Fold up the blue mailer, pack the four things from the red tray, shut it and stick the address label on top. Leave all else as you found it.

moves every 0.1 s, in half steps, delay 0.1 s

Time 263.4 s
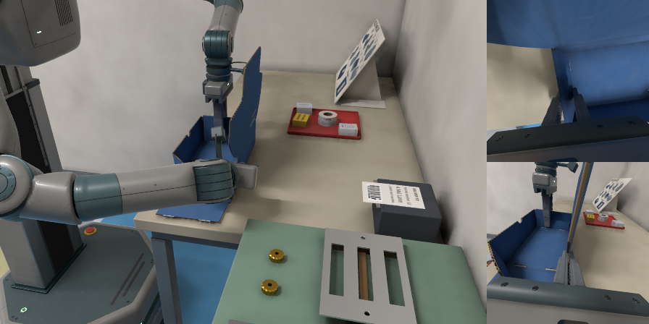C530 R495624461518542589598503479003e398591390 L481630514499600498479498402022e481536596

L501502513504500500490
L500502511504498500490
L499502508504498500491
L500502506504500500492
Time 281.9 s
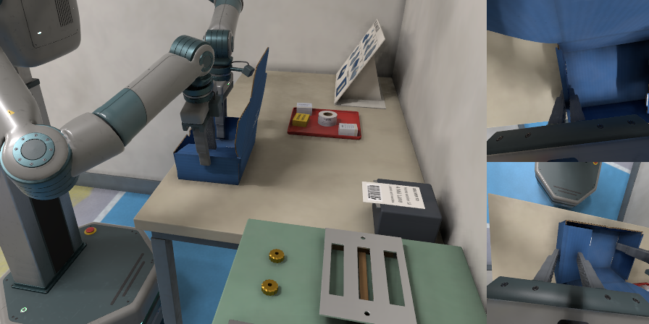C530 R476618463505598521521479596046e417578391 L481630516500600500480500402009e481535597

R500524500476500505500e546460510
R498528499476500505496e541460510
R497528501479500504500e537468515
R497528501481500503500
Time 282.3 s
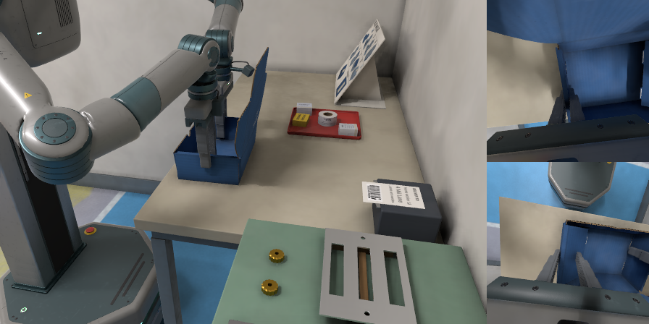C530 R476621463501600506521494598041e424571393 L481630516500600500480500402009e481535597

R497520501488500504500e521488513
hold
hold
hold
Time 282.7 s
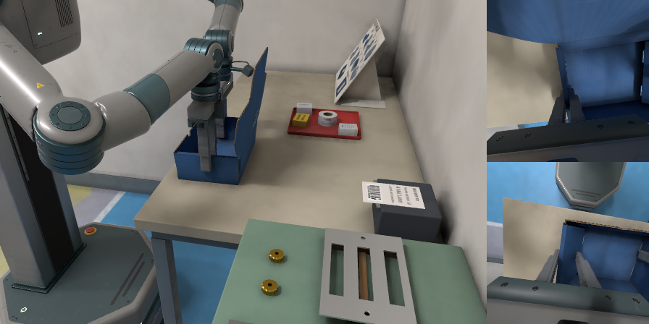C530 R476624463499600500521500598041e427569395 L481630516500600500480500402009e481535597

hold
R497512501
R497520503
R497526503
R497524503501500498496
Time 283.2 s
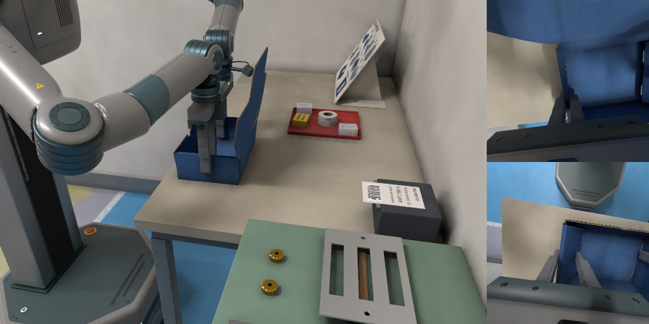C530 R476625463500600500521500598041e427570395 L481630516500600500480500402009e481535597

R497524501
R497524501503500499493
R498520499
R498516499502500501492
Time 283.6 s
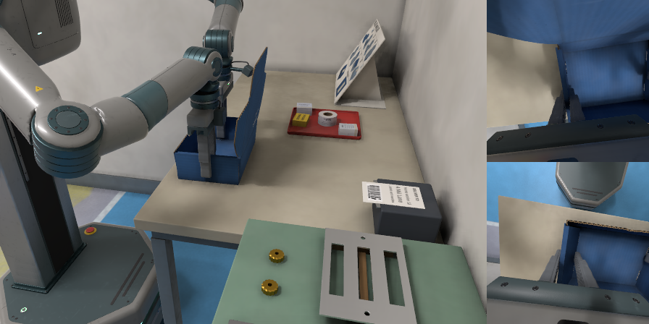C530 R476629462500600499521501598033e426571394 L481630516500600500480500402009e482535597

R497510497
R496508499503500499490
R497506497
R496506494500500500490
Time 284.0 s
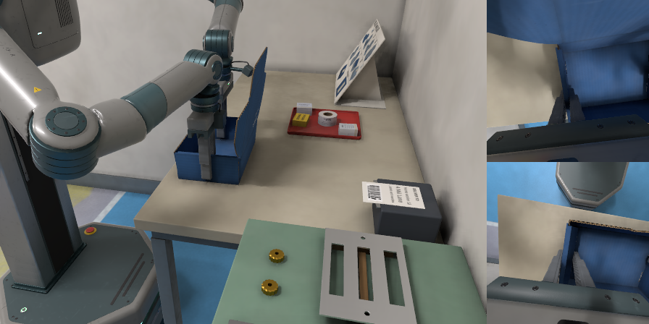C530 R476629461500600500520500598025e425571393 L481630517500600500480500402009e481535597

R496506494500500500490
R497506492498502499490
R495506491497502501490
R495508491497500501490
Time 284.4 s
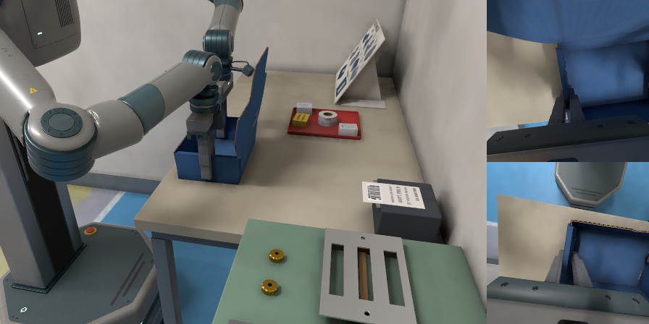C530 R475629460500600502521498598020e424571392 L481630517500600500480500402009e481535597

R497508492497500501491
R496508494497500501492
R497508497497502501492
R498506499497500501494
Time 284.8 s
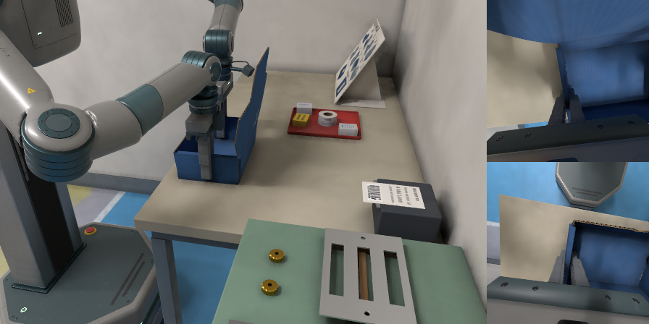C530 R475629459500600501521499598009e424571392 L481630517500600500480500402009e481535597

R497506501498500499495
R497506501500500500495
hold
R497506501500500500514 L497502497500502500515
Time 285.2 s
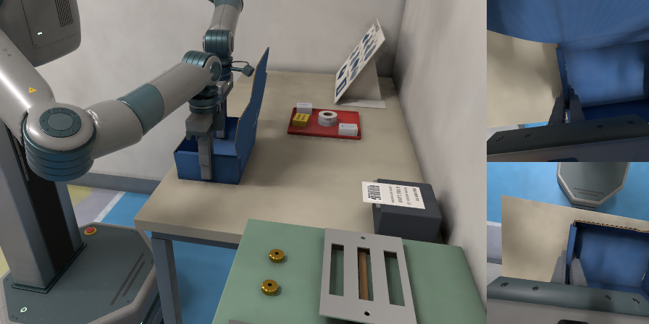C530 R475629459500600500520500598009e424571392 L481630516500600500480500402009e481535597

R499504504
R498502506500500500508 L497500497500502500508
R500496506
R498494506 L496492499
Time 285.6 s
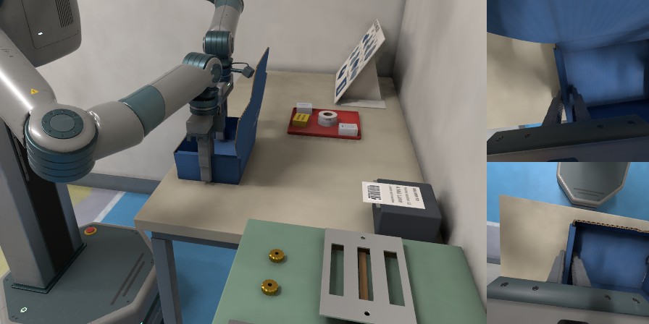C530 R475630460500600500521500598018e424571392 L481630516500600500479500402018e482536596

R499496504
hold
hold
hold
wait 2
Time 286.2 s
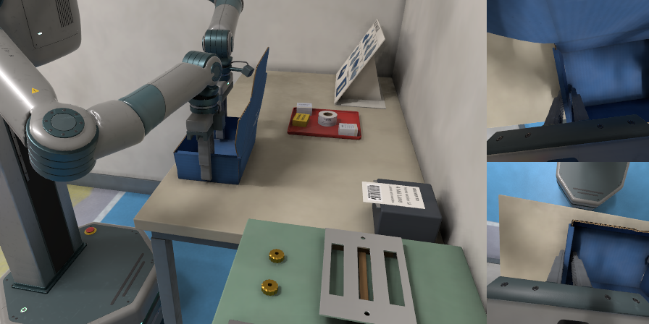C530 R475630460500600500520500598018e424571393 L481629516500600500479500402018e482535596

hold
R498498499
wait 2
R495472496500500500505 L503472503498498499505
R493446495e512466486 L507444503
R493422495500500500497e523442481 L512420503500500500497
R494416500500500500492e527430481 L513416499500500500492
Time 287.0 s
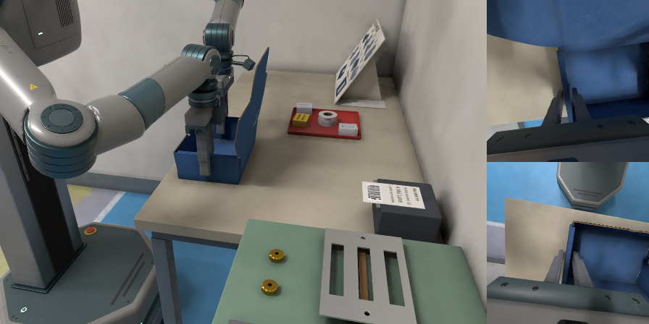C530 R475622459500600500520500598020e426566391 L482622516500600499479499402020e482531598

R496426499 L516428498
R498442499500502500492e520444489 L516444498500500500492
R498462499 L514464497
R498476499 L512476496
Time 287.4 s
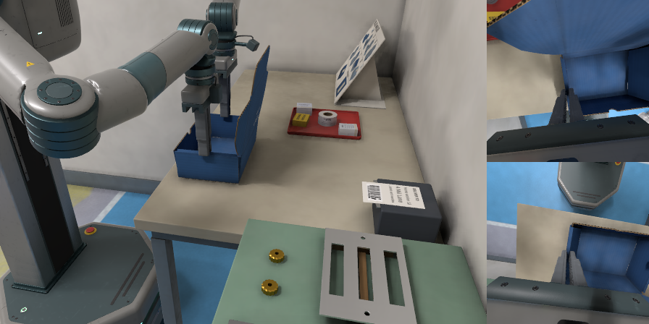C530 R475611459501600500521500598004e429556388 L485611516500600499479499402004e482524599

R497492501501498503495 L505492498502500501495
R499502502 L501502496
R501508503500500500500 L499510497
R499512502 L498514499
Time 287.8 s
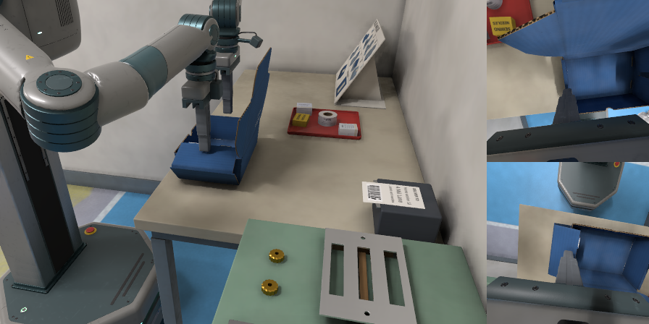C530 R475611459500600500521500598000e430555388 L486611515499600500479500402000e483524598

R499516502 L497514501
R500516500 L497516501
R500518500 L498516499
R500520500 L500516500
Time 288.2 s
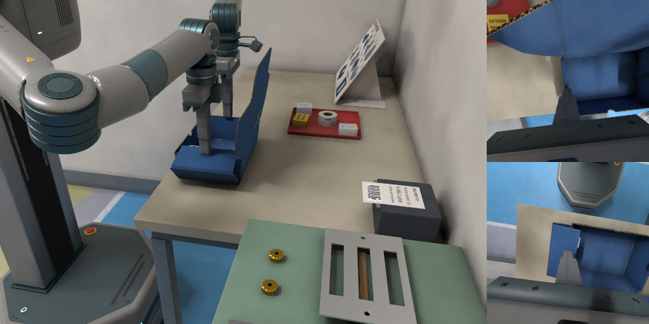C530 R475613460500600500521500598000e430556388 L486614515500600500479500402000e483526597

hold
R499518497 L500512500500500500500
hold
hold
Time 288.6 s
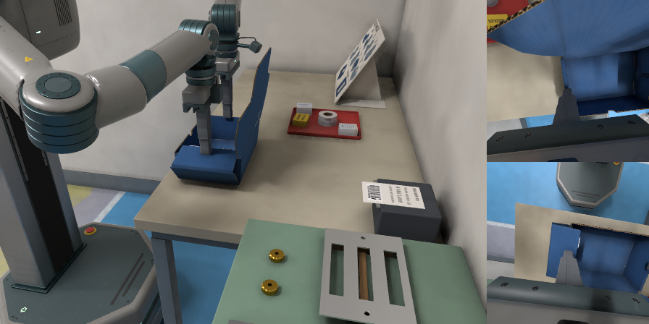C530 R475613460501600501521499598000e429557389 L486614515500600500479500402000e482526597

hold
hold
R497504490497500501514
R498494484499502502533
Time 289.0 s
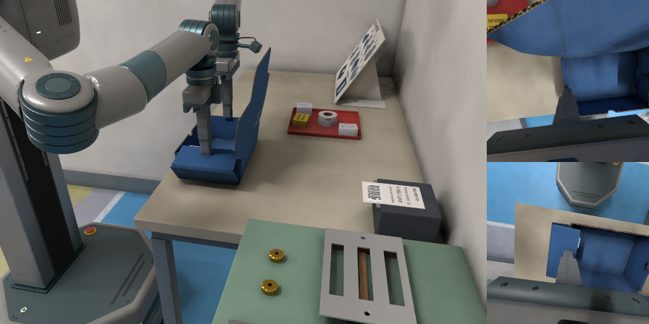C530 R475614460500600501521499598014e429557388 L486614515500600500479500402000e482526597

R496490477504502500500
R497488471510502497523
R495492465515500495500
R495496465517500494511
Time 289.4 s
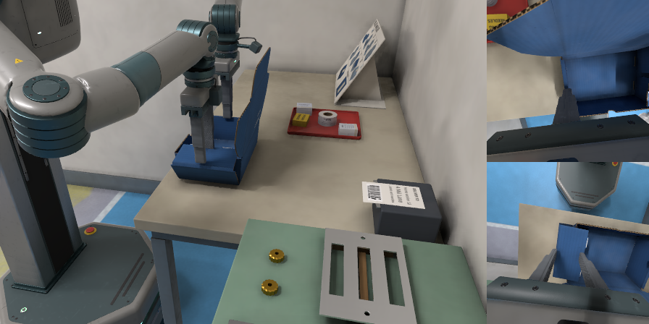C530 R474612455501600506522494597056e425556383 L486614515500600500479500402000e483526597

R496498473522500494500
R500500483526500493500
R503506493533500494500
R504512500538500492496
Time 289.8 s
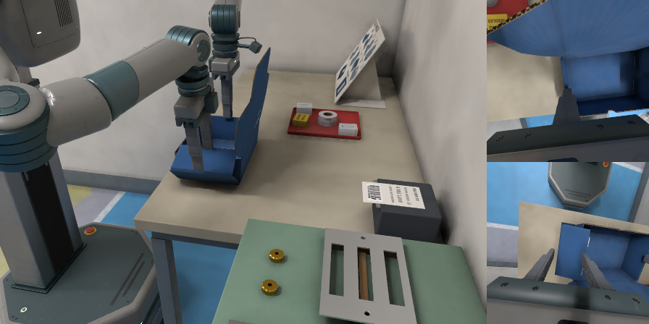C530 R474612451505598521521478595068e415557375 L486614515500600500479500402000e482526597

R505514504542500491500
R506512507542500491486
R509510510541500490500
R510506513536502491500
